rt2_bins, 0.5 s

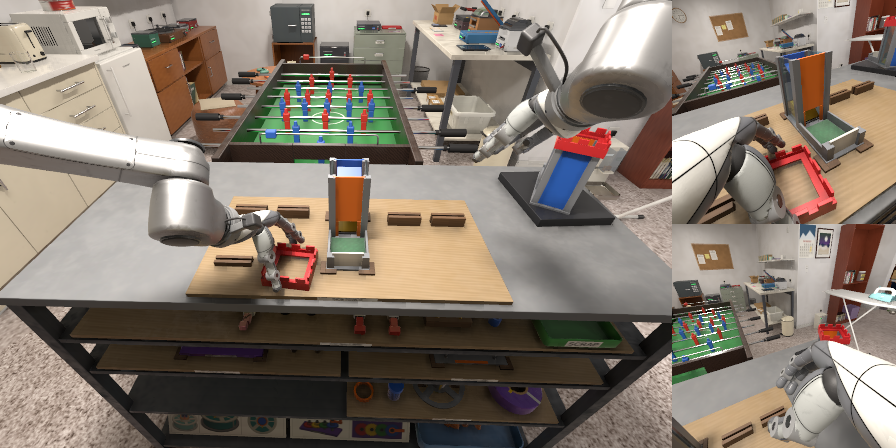R 632 -249 248, 38 43 -82, 73 -69 -3, 38, tips 14 24 134, 26 78 135, 7 78 135, -11 43 72. L 577 94 43, -6 -42 -91, -99 14 0, 104, tips 9 10 133, 26 -112 135, 7 -113 135, -11 -43 71. Camera 141 0 485, 78 0 -63, 0 -100 0

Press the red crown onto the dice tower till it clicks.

0 128 128 128 128 128 128 161 128 128 128 128 128 128 128 128 128 128 128 128 128 128 124 128 128 128 21 129 122 129 128 134 129 128 132 128 128 128 128
